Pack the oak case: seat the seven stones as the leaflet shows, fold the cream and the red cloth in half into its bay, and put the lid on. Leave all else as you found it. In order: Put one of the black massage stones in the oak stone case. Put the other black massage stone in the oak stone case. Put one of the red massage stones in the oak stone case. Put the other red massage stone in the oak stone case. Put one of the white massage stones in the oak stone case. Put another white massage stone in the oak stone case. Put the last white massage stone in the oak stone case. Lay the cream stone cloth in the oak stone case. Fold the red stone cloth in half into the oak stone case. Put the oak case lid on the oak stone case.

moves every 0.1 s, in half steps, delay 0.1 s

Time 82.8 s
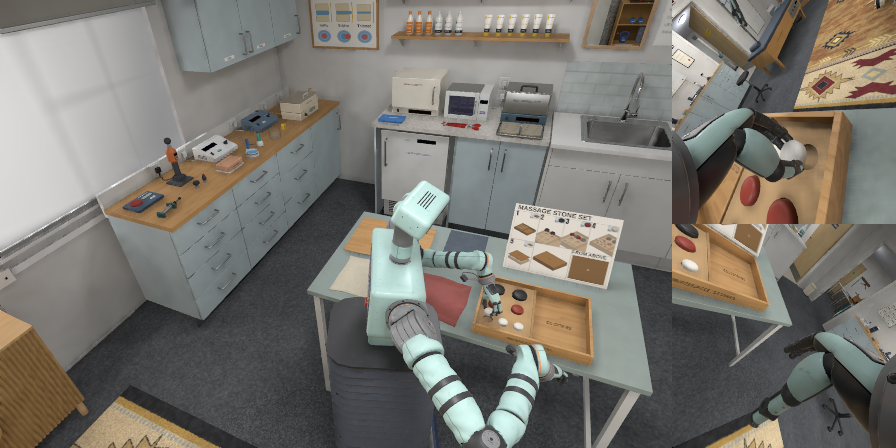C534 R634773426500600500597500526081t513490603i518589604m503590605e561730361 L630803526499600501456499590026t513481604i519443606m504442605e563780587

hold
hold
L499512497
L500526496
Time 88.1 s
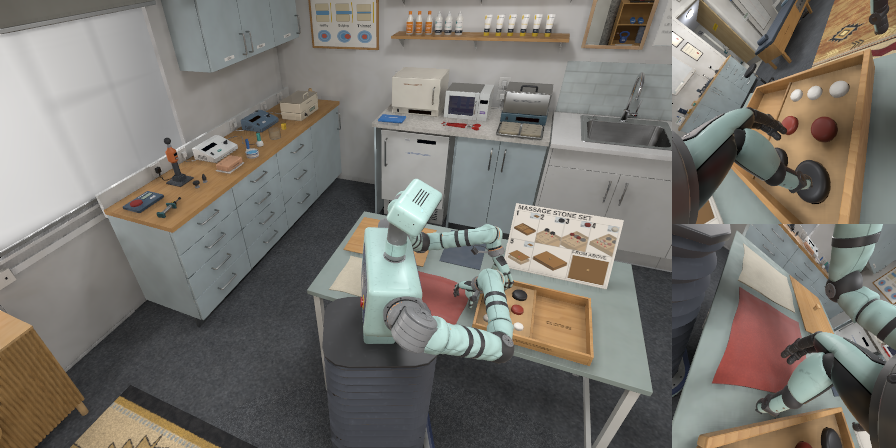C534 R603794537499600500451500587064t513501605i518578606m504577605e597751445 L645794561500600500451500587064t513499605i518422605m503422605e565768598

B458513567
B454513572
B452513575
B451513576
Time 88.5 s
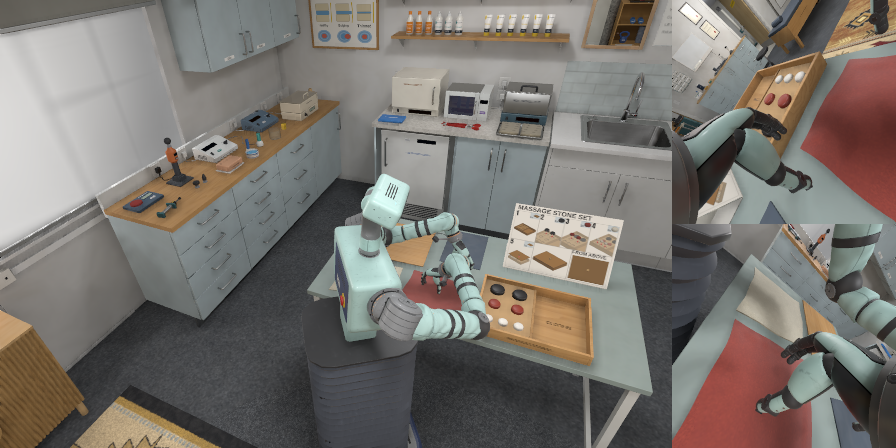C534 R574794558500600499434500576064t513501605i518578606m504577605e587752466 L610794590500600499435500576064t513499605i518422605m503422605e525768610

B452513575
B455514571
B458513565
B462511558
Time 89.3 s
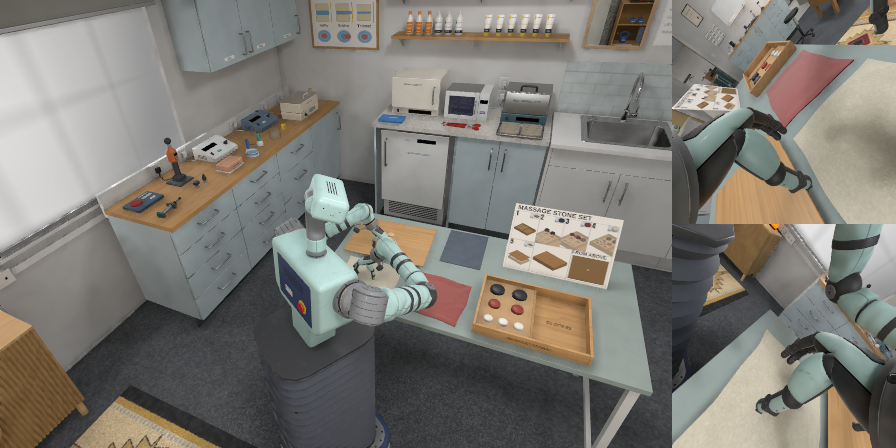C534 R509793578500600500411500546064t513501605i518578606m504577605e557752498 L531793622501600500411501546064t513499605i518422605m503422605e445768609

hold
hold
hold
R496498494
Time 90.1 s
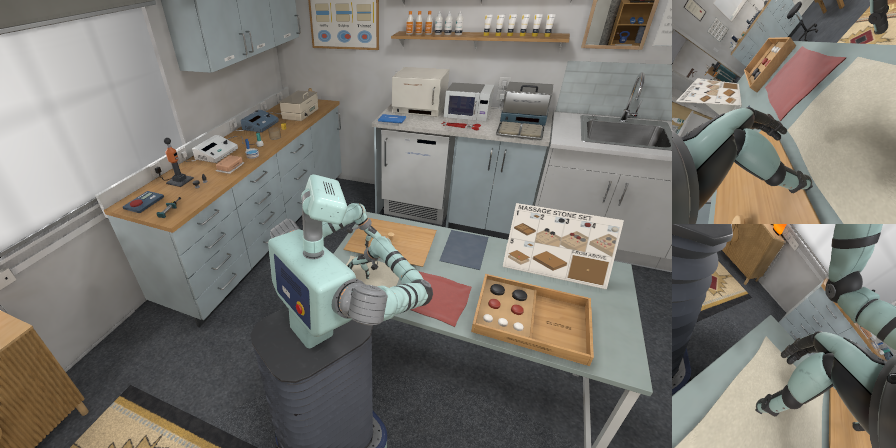C534 R505794579500600499410500543064t513501605i518578606m504577605e554752501 L526793623500600500410500544064t513499605i518422605m503422605e440768608

R501530494 L500530496
R500562496 L500562496
R502578496 L501578498
R502580496 L501580498
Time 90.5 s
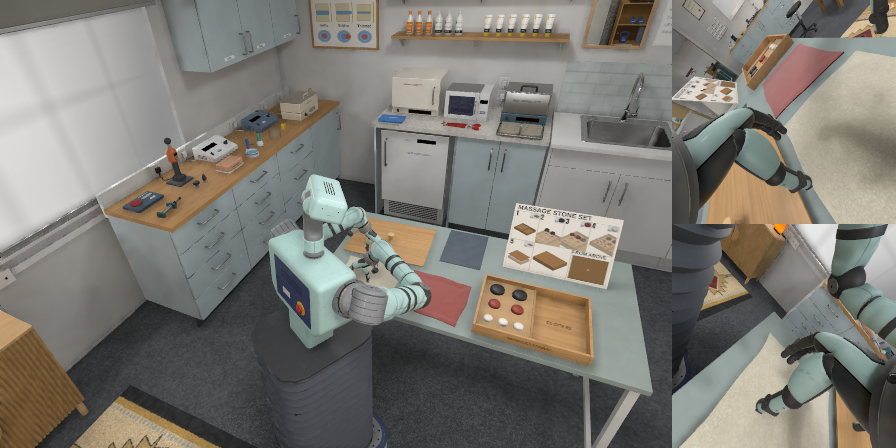C534 R505800579500600499410500543064t513501605i518578606m504577605e552755500 L526800623500600500410500544064t513499605i518422605m503422605e440770606

R501564494503500499500 L500564496
R499542493 L500542496
R499528493 L498528495
R500518496 L498518495
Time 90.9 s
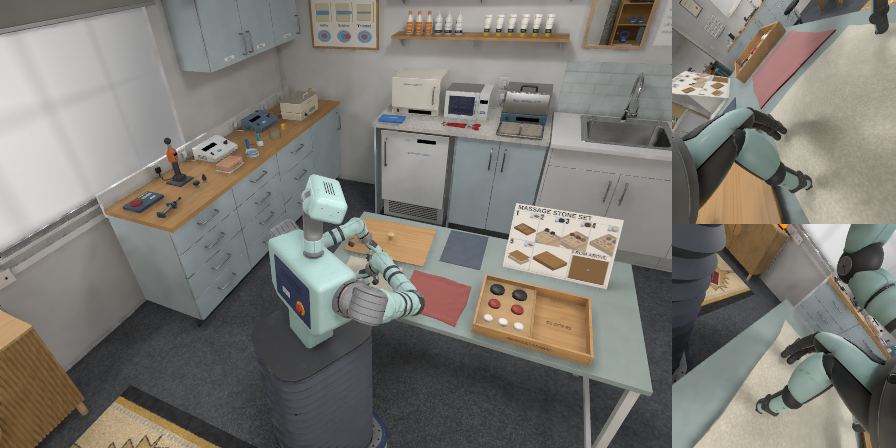C534 R505815579500600500410500543064t513501605i518578606m504577605e547762499 L527815624500600500410500544064t513499605i518422605m503422605e441775601

R500508496 L497508496
Rt500505500i500497500m500498500
Rt500513500i500492500m500495500
Rt501520499i500488500m500493499
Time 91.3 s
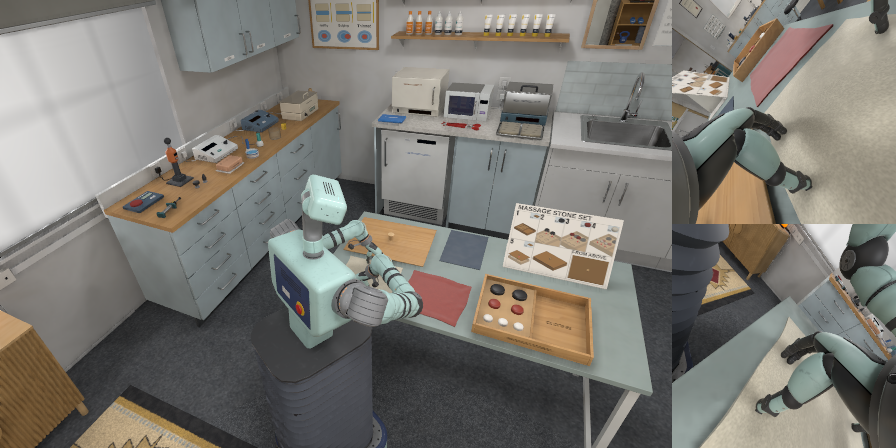C534 R505817579500600500410500543064t513501605i518578606m504577605e546763499 L526817623500600500410500544064t512499605i517422605m503422605e441775600

Rt501521499i500486500m500491500 Lt501498500i500503500m500503500
Rt502532493i499479497m500486498 Lt501496500i500505500m500505500
Rt503536488i499474494m500483497
Rt504533486i499475492m500482496 Lt500495500i500505500m500505500
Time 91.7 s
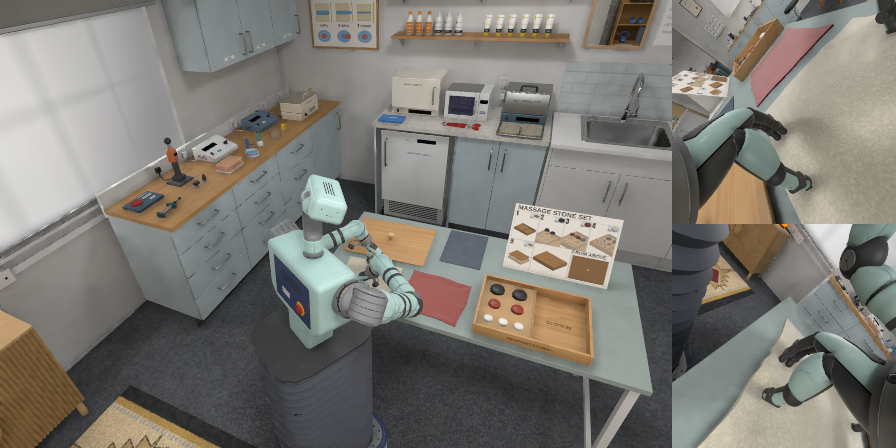C534 R505817579500600500410500543035t513519604i517565605m504568605e546763499 L527817623500600500410500544063t512499604i517424605m503423605e441776600

Rt503520490i500480493m500485497 Lt500494500i500505500
Rt503517492i500482494m500488498 Li500505500m500505500
Rt503518491i500482494m500490498 Lt500494500i500505500m500505500
Rt503519490i500481493m501489498 Lt500494500i500506500m500505500
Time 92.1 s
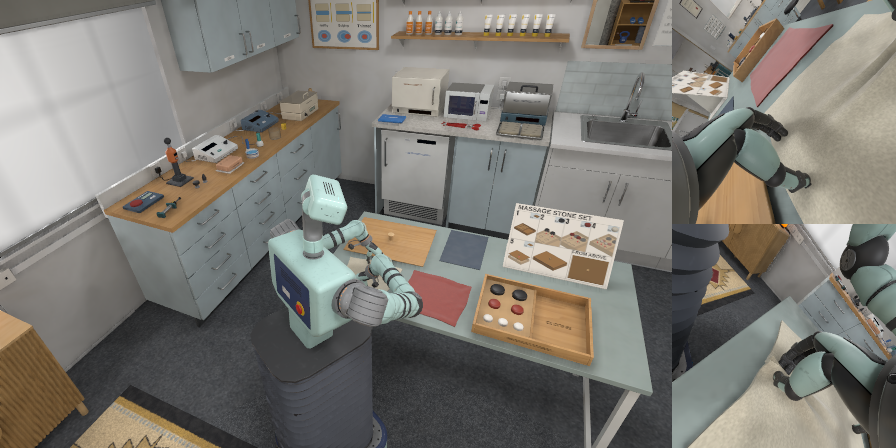C534 R505817579500600500410500543004t514537599i517552603m503554602e546763499 L527817623501600500410501544059t512497604i517427605m503424605e441776600

Rt503521489i500480492m501489497 Lt500494500
Rt503522488i500479491m501488496 Lt500494500i500505500m501505500
Rt502523487i497479490m500487495 Lt500494500i500505500
Rm500487495 Lt500494500m500505500
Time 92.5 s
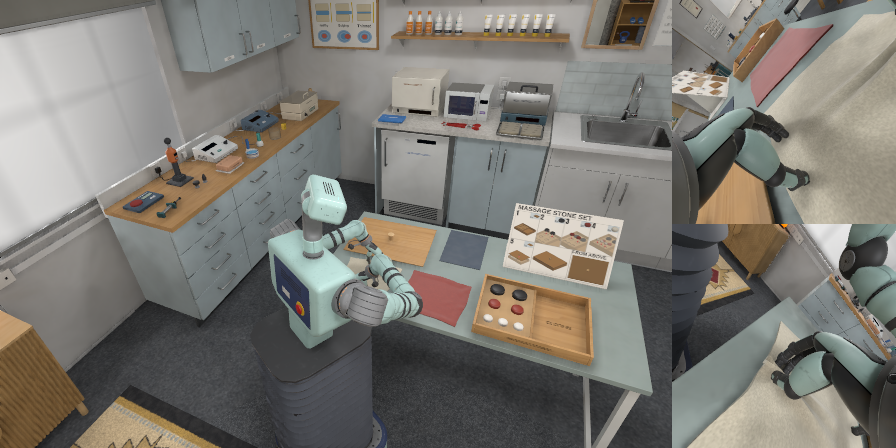C534 R505817580500600500410499543002t516536600i520550604m504552604e546763499 L526817623501600500410501544053t512494604i517431605m503426605e441776600

Rt503524487i499478490 Li500505500m500505500
Rt503524486m500487495 Lt500494500i500505500m500505500
Rm500486495 Lm500505500
Rt503525485i499477489m501486494 Lt500494500i500505500m500505500
Li500505500m500505500
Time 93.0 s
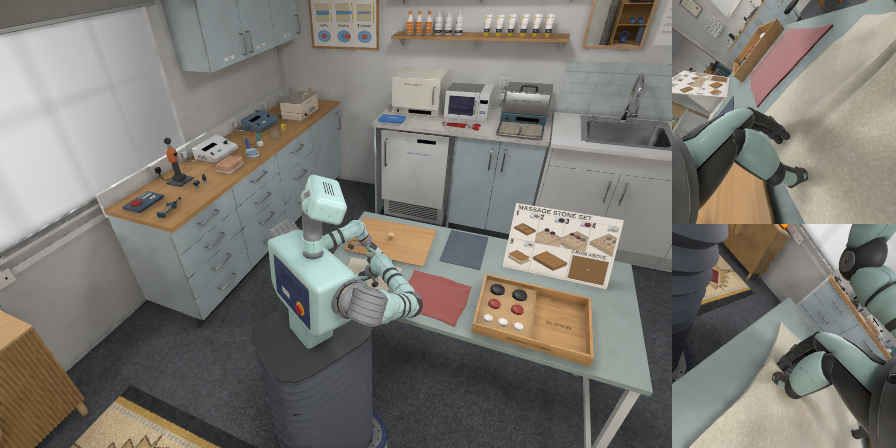C534 R505817579499600501410499543002t514536601i517550604m503551605e546763499 L526817623501600500410501544045t512491604i517435605m503431605e441776600

Ri499477489m501486494 Lt500495500i500506500m500505500
Rt503526485 Lt500495500m500505500
Li500507499m500505500
Rm501485494 Lt500495500i500507499m500505500
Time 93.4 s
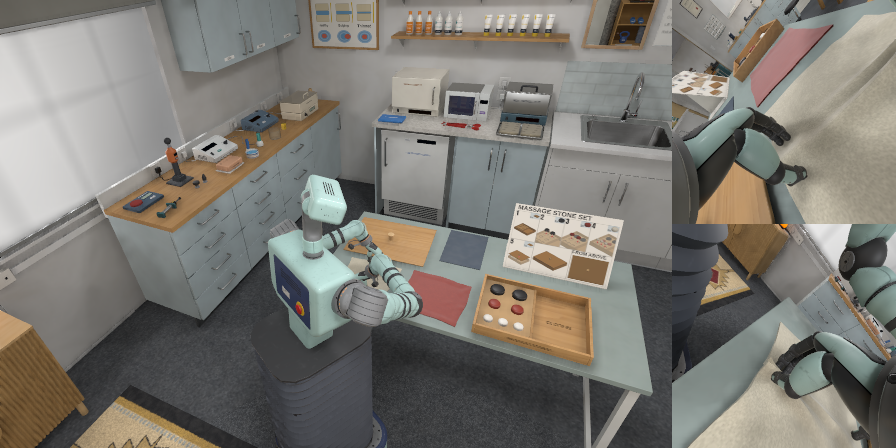C534 R505816580499600501410499543002t515536601i518550605m503550605e546763499 L527817623501600500410501544041t512489604i517437606m503434605e441776600

Ri498477488 Lt500495500i500507500m500505500
Rt503527484 Lm500505500
Rm500485493 Lt500495500i500506500m500506500
Ri498476488 Lt500494500i500509499m500506500
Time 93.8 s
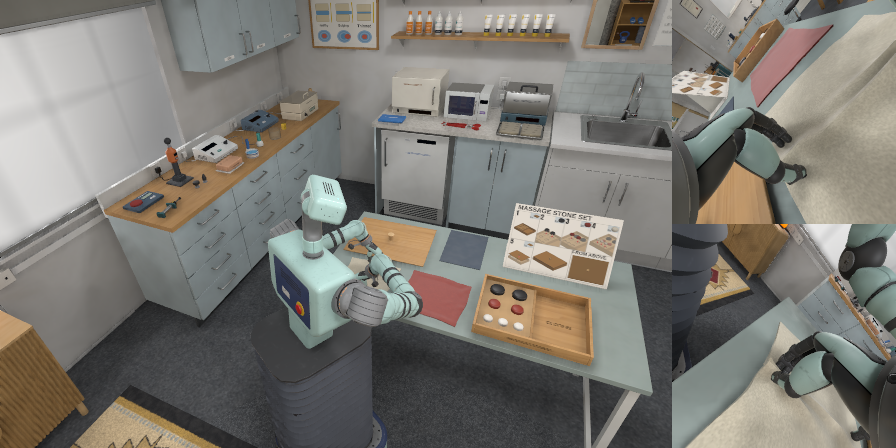C534 R505816580499600501410499543001t515536601i518550605m505550605e546763499 L527817623501600500410501544036t513487605i517440606m503438606e441776600

Li500504499m500506500
Lt500494500m500507499
Lt500493499m500507499
Lt500493499m500502499
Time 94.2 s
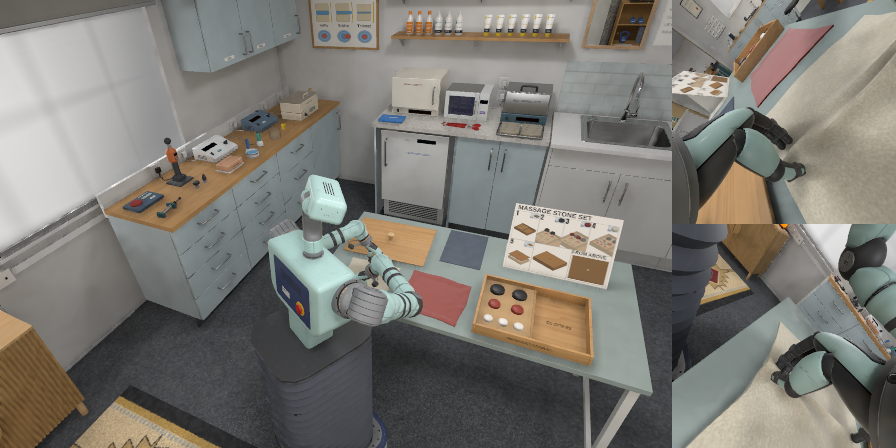C534 R505816580499600501410499543001t515536601i518550605m505550605e546763499 L527817623501600500410501544030t513485605i518443606m503442606e441776600

L498504499t500493499
Lt500494500
Lt500494500
Lt500498500
Lt501483496i500511497m500506498
Lt503470489i499520493m500511496
Lt504462482i499525489m500514495
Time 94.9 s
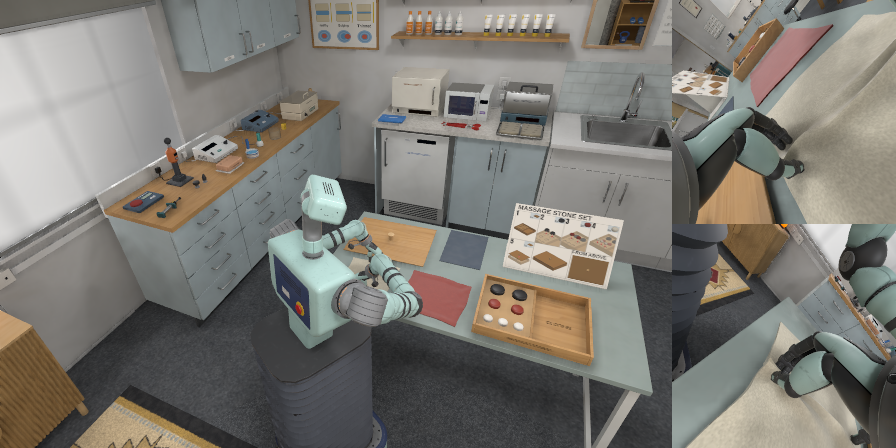C534 R505816580499600501410499543001t515536602i518550605m505550605e546763499 L526817623500600500410500544024t513480605i518445605m504443605e441775600

Li499519491
Lt503475486i499519491m500508497
Lt503475486m501508497
Lt503474486i498520491m501508497
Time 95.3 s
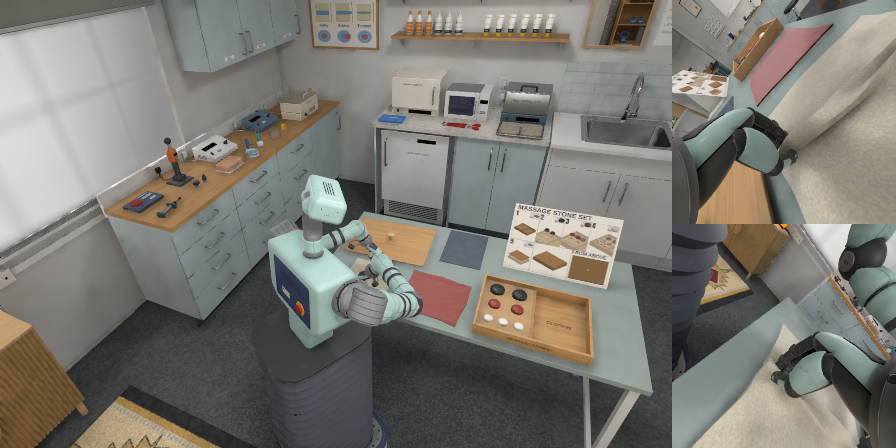C534 R505816580499600501410499543001t515536602i518550605m505550605e546763499 L527817623500600500410500544002t514466601i518452603m503452603e441776600

Lt503473485i497521490m501509497
Li497522489
Lt503472484i498523489m500510496
R503504493 L498500499t503471484
Lt503471483m500510495
L496500498t503470483i498524488
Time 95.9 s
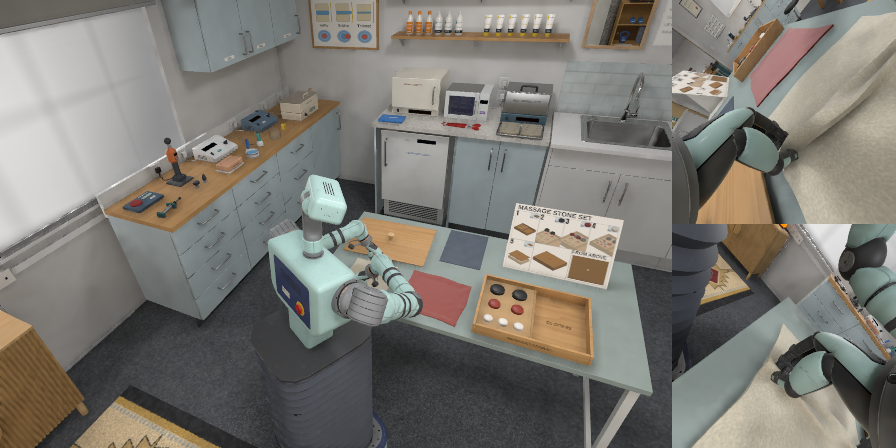C534 R505816580499600501410499543002t515536602i518550605m505550605e546763499 L527817623500600500410500544001t514467602i518452604m504454604e441775600

R501502494 Lm500510495
L498498499
R503500493 L498496499t503469482i498525487m501510495
R503494493 L498492499m502510495
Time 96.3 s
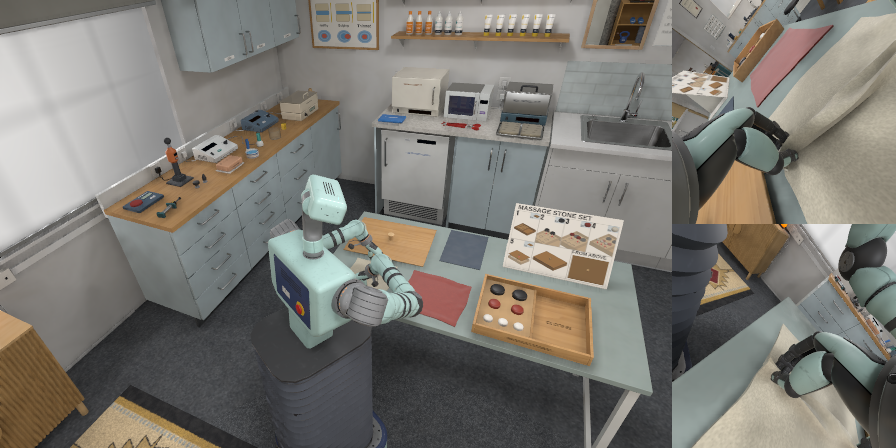C534 R505816580500600501410499543001t515536602i518550605m505550605e546763499 L527816623500600500410500544001t514468603i518453605m502454604e441775600

R503478495 L498476499502498501500t504468482
R501458494499500497500 L496456498m501510495e516486514
R500432496t503528483 L496432498t504467481e514478522
R500412496 L498414499i498526486m501511494e513468533
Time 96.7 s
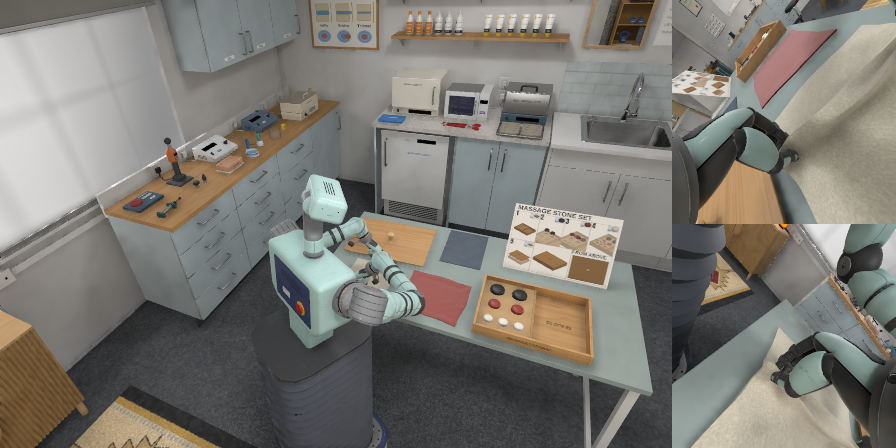C534 R506812579501600500410500543001t515536602i518550605m505550606e548760499 L526812624500600501410500543001t514468603i517453605m503455604e440774601

R500402496 L499402497e515458538
R498398495m499485492 L499396497e516452541
R500398496 L499392497e520448542
R500402496 L500396496e521448541
